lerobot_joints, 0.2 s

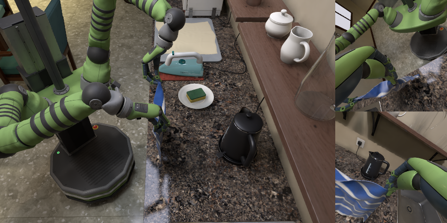R joints 17 65 93 75 94 -64 -164, 723 38 320, 14 23 -96, 70 66 26, 0, tips 14 35 146, 24 45 145, 6 45 144. L joints -45 17 -47 86 -159 -89 41, 554 212 322, 33 -3 -94, 63 76 19, 0, tips 14 -35 146, 24 -48 144, 7 -49 144. Torso joints 478. Camera 1096 -303 991, -45 47 -76, 72 70 1
{"right_j1.pos": 16.8, "right_j2.pos": 64.8, "right_j3.pos": 92.8, "right_j4.pos": 75.5, "right_j5.pos": 93.9, "right_j6.pos": -64.2, "right_j7.pos": -164.5, "right_grip.pos": 0, "right_thumb_x.pos": 13.9, "right_thumb_y.pos": 34.8, "right_thumb_z.pos": 145.6, "right_index_x.pos": 24.2, "right_index_y.pos": 45.2, "right_index_z.pos": 145.3, "right_middle_x.pos": 6.2, "right_middle_y.pos": 45.4, "right_middle_z.pos": 143.8, "left_j1.pos": -45.1, "left_j2.pos": 17.4, "left_j3.pos": -47.5, "left_j4.pos": 86.2, "left_j5.pos": -158.6, "left_j6.pos": -89.2, "left_j7.pos": 41.4, "left_grip.pos": 0, "left_thumb_x.pos": 14.4, "left_thumb_y.pos": -35.2, "left_thumb_z.pos": 146.0, "left_index_x.pos": 23.6, "left_index_y.pos": -48.0, "left_index_z.pos": 144.3, "left_middle_x.pos": 6.5, "left_middle_y.pos": -48.7, "left_middle_z.pos": 144.0, "t1.pos": 478.0}

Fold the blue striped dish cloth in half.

{"right_j1.pos": 16.4, "right_j2.pos": 64.7, "right_j3.pos": 92.9, "right_j4.pos": 75.0, "right_j5.pos": 94.3, "right_j6.pos": -64.6, "right_j7.pos": -166.1, "right_grip.pos": 0, "right_thumb_x.pos": 16.3, "right_thumb_y.pos": 50.1, "right_thumb_z.pos": 143.9, "right_index_x.pos": 20.2, "right_index_y.pos": 32.9, "right_index_z.pos": 139.3, "right_middle_x.pos": 5.9, "right_middle_y.pos": 40.8, "right_middle_z.pos": 141.5, "left_j1.pos": -45.0, "left_j2.pos": 17.2, "left_j3.pos": -47.3, "left_j4.pos": 86.6, "left_j5.pos": -158.8, "left_j6.pos": -89.2, "left_j7.pos": 40.5, "left_grip.pos": 0, "left_thumb_x.pos": 14.9, "left_thumb_y.pos": -42.4, "left_thumb_z.pos": 145.6, "left_index_x.pos": 21.8, "left_index_y.pos": -42.4, "left_index_z.pos": 142.0, "left_middle_x.pos": 6.3, "left_middle_y.pos": -44.9, "left_middle_z.pos": 142.1, "t1.pos": 478.0}
